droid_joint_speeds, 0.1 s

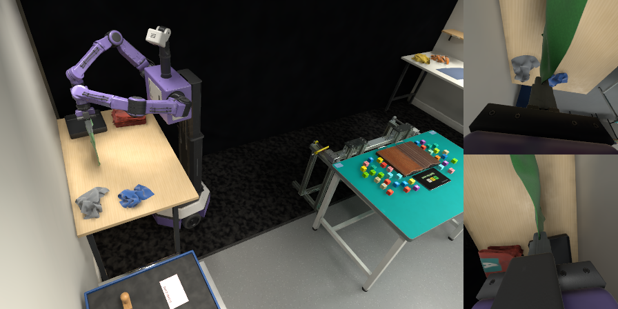R joints 147 19 25 94 -5 -71 -39, 532 -170 1121, 2 14 -99, 99 -12 0, 2. L joints 111 12 74 70 55 127 -88, 564 89 1122, 4 34 -94, -99 12 1, 2. Torso joints 809. Base. Camera 761 1651 2219, -47 -60 -65, -83 56 8

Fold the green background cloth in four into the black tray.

[0.00, 0.00, 0.00, 0.00, 0.00, 0.00, 0.00, 1.00, 0.00, 0.00, 0.00, 0.00, 0.00, 0.00, 0.00, 1.00, 0.000, 0.000, 0.000, 0.00]
